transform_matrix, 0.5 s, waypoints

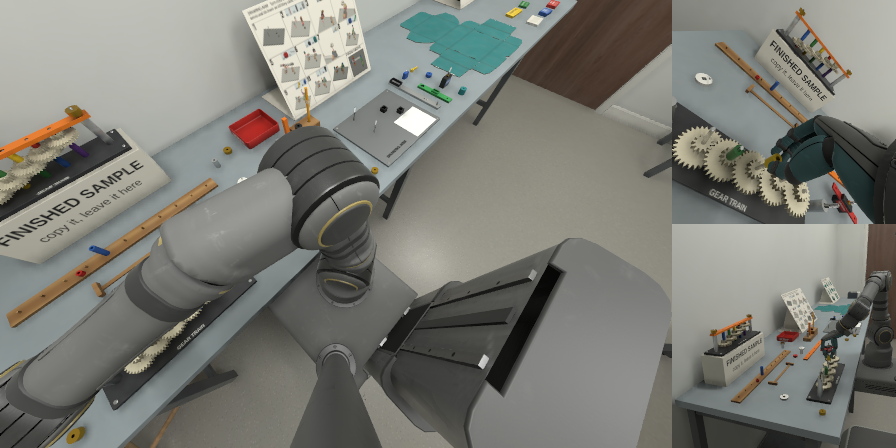R 243 332 117, 0 0 -100, 99 -17 0, 6, tips 14 29 104, 21 48 106, 5 47 105. Base. Camera -18 114 551, 31 -32 -90, -72 -69 0
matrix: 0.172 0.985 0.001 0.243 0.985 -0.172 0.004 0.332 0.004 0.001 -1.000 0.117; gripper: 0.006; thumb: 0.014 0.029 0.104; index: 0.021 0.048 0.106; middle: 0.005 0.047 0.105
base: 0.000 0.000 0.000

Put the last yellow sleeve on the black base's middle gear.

matrix: 0.171 0.985 0.034 0.244 0.985 -0.171 0.009 0.330 0.015 0.032 -0.999 0.110; gripper: 0.000; thumb: 0.015 0.037 0.102; index: 0.019 0.042 0.104; middle: 0.005 0.044 0.104
